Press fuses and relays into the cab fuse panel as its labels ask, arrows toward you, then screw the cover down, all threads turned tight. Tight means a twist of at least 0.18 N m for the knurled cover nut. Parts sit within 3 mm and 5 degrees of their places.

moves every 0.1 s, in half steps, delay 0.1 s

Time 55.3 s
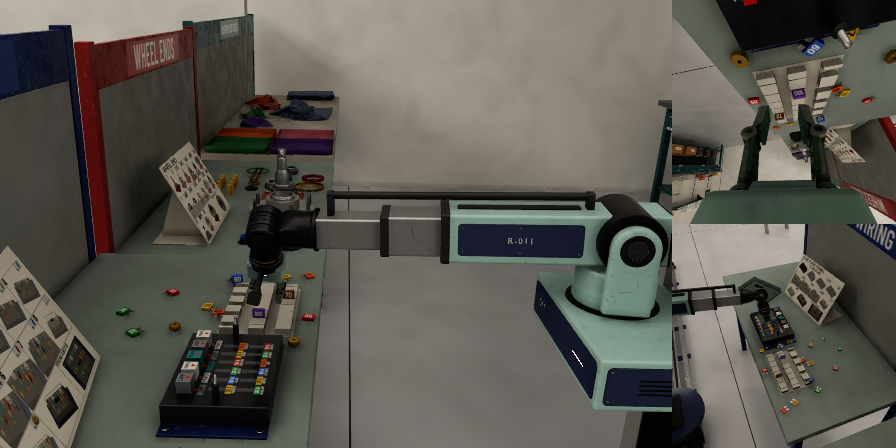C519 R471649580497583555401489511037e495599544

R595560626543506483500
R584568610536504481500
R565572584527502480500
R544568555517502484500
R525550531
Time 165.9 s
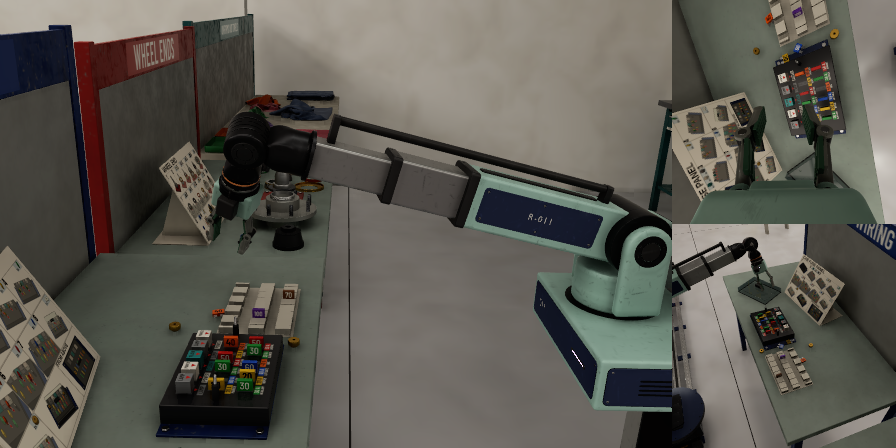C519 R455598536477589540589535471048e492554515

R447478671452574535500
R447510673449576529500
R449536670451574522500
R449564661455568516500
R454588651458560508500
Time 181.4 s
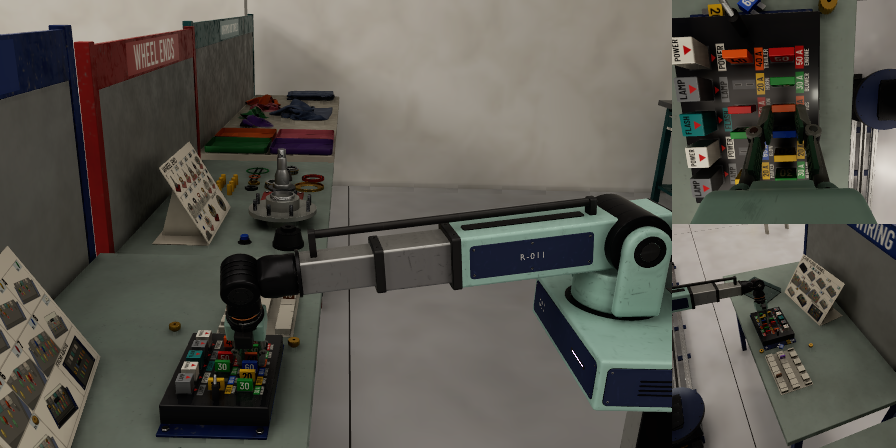C519 R464662534501591542600500498027e488608512

R500496500500500500514
R500496500500500500510
hold
hold
R500492500
R500474500
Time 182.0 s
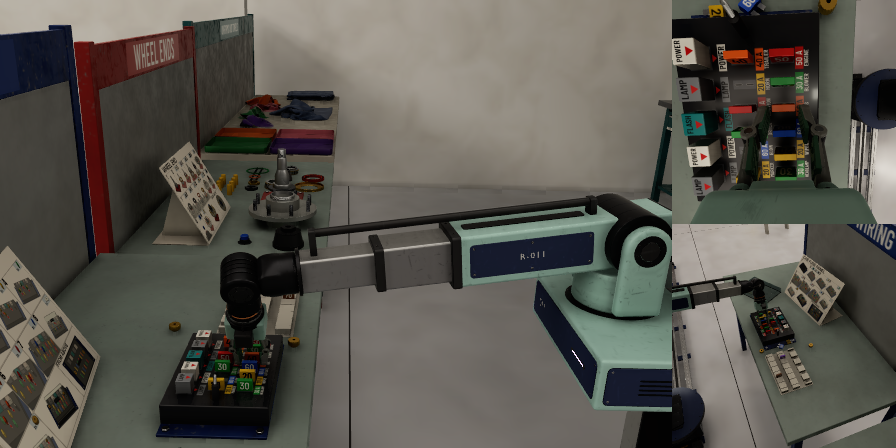C519 R464662534501591542600500498038e488608512

R497444510496496502500
R494412526488486503500
R487400557477470503500
R479406591466450501500
R472432622461432499505
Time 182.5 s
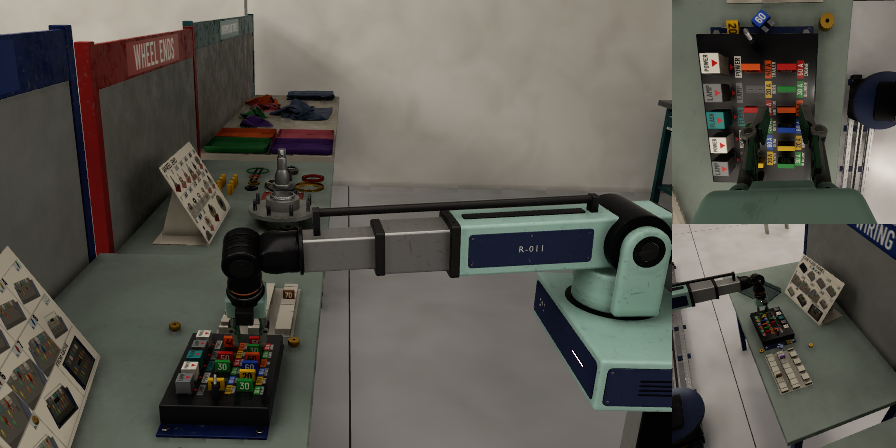C519 R463651537498593537600501504038e490597517

R467460641457420500500
R465494646458414504500
R466530644462416507500
R470564627466424507500
R476592600472440505500
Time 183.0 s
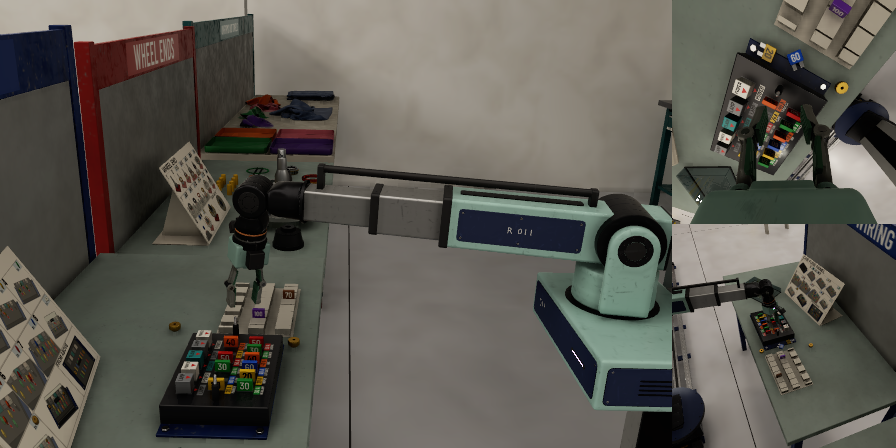C519 R457644563486599506585509551043e489588555

R483600570479458502500
R493594542486476497500
R498572520492488497500
R499542509
hold
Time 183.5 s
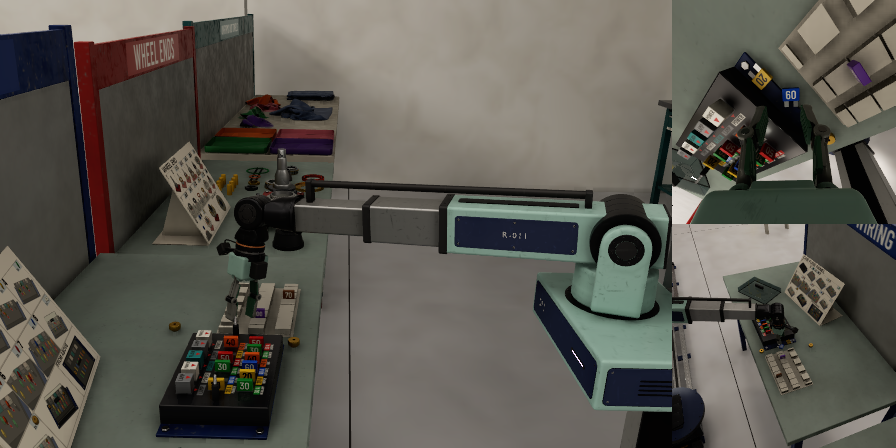C519 R454661577487598487567519572043e485603576

hold
R500502500
hold
hold
R500514500
R500526500501498502500
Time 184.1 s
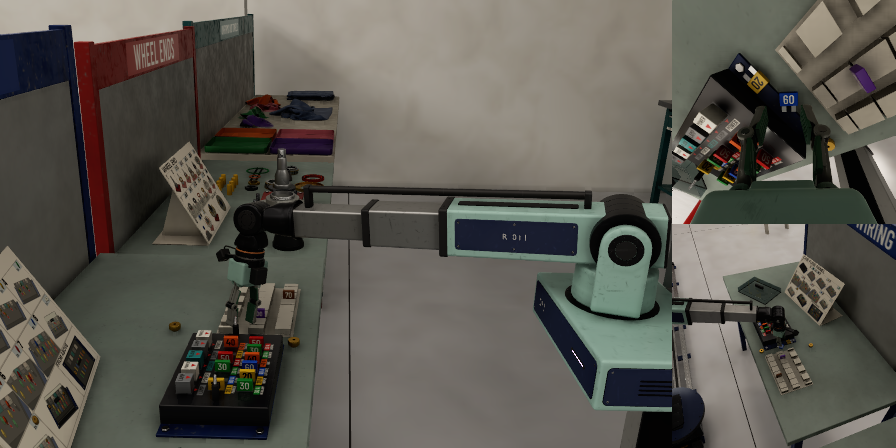C519 R454664578487598486567519572043e485605577

R500538500
R500542500
R500540500
R500534500
R500526500
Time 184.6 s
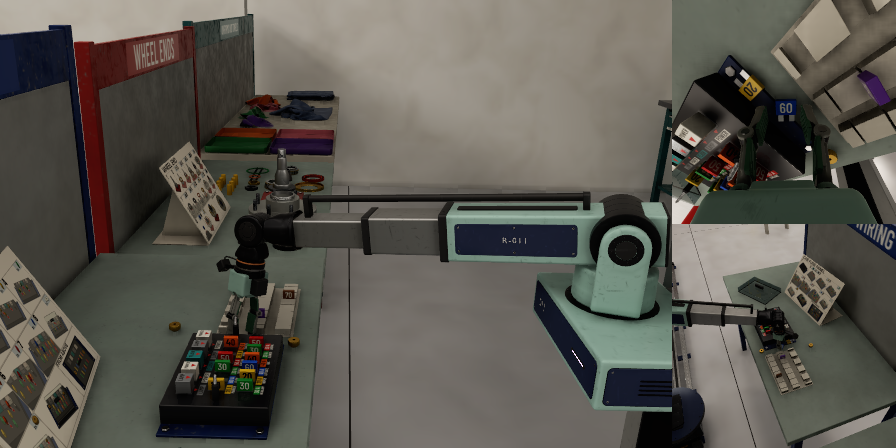C519 R454671578486598486566519573043e485611577

R500520500
hold
hold
hold
R500500500500500500473
hold
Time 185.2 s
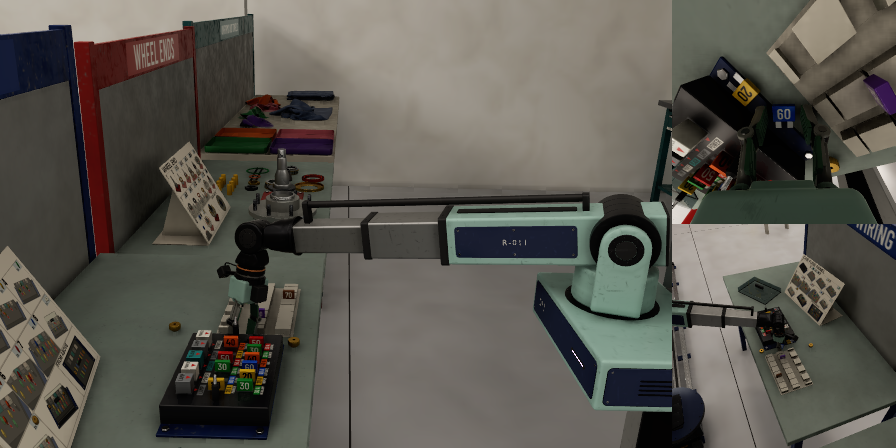C519 R454674578486598486566519573043e485614577

hold
hold
hold
hold
R500498500
R500490500
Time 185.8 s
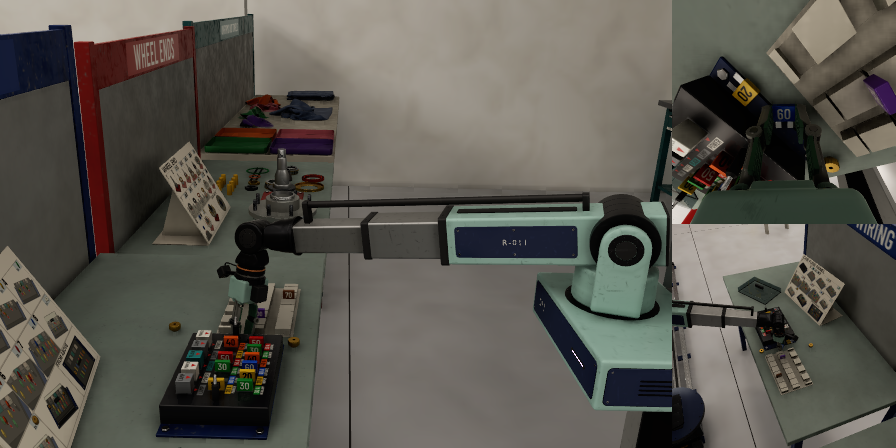C519 R454674578486598486566519573027e485614577

R500478500
R500462500
R500450500
R500460500
R500476500
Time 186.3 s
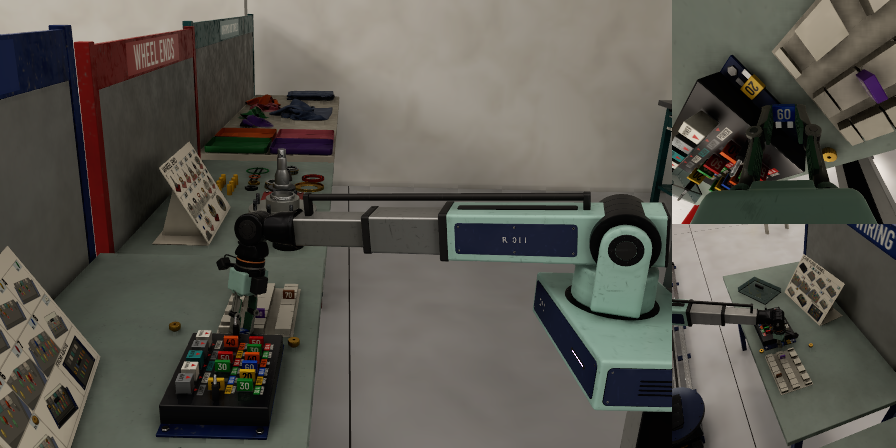C519 R454668578486598487566519573027e485610577

R500490500
hold
hold
hold
R488468492503506501500
R473436481506516504500
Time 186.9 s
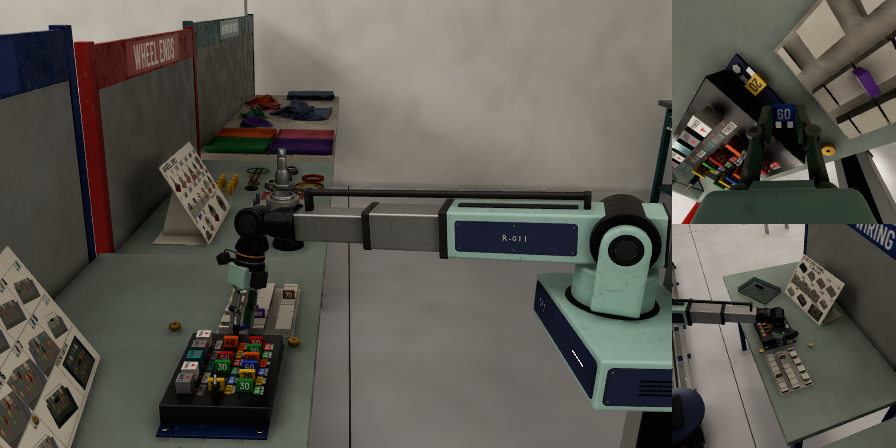C519 R454666578486598486566519573027e485607577

R444414458511536500500
R415416435514554498500
R391438417517572493500
R377464405519582492500
R376502404519586492500
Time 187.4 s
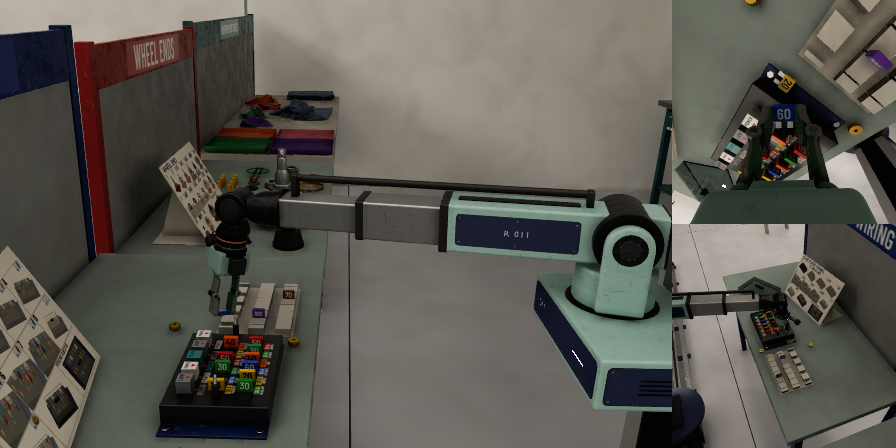C519 R442652569485599497582514555028e475595565

R380536407521584494500
R400572420519572492500
R423596439516556491500
R452600461510536492500
R474590478505520491500
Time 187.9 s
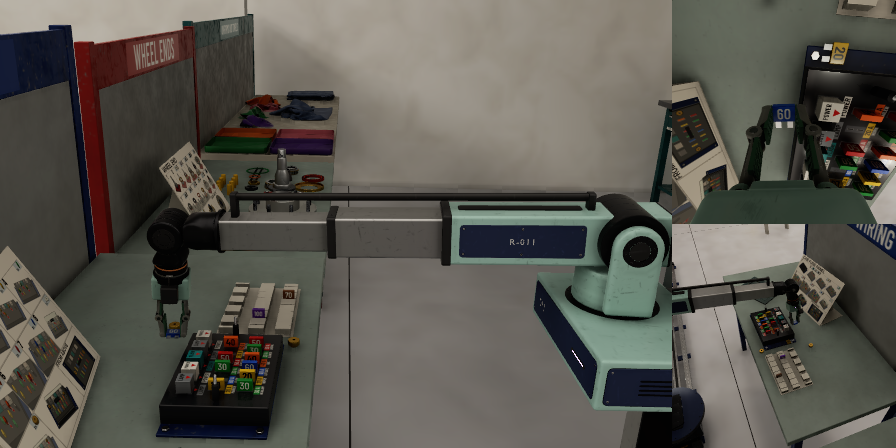C519 R421660552495599516600504507027e449602541

R489570489
R496550495
R499532498
R500520500
R500512500
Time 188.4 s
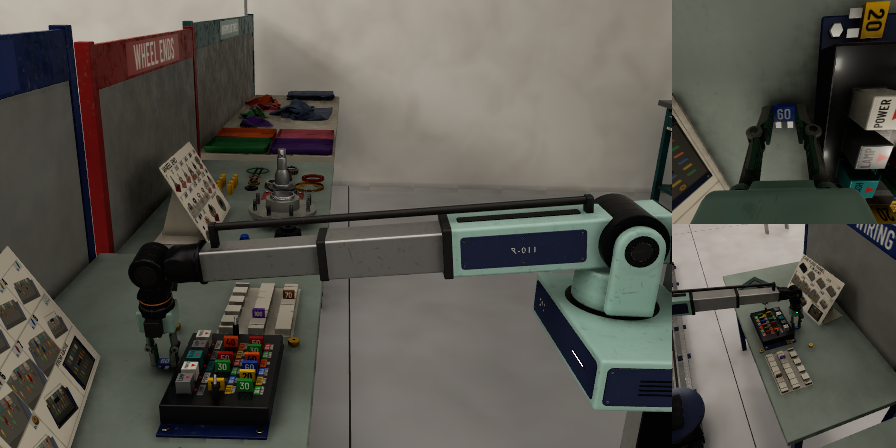C519 R417673549500598518600500498027e442614537

hold
hold
hold
R500500500500500500514
R500500500500502500511
hold
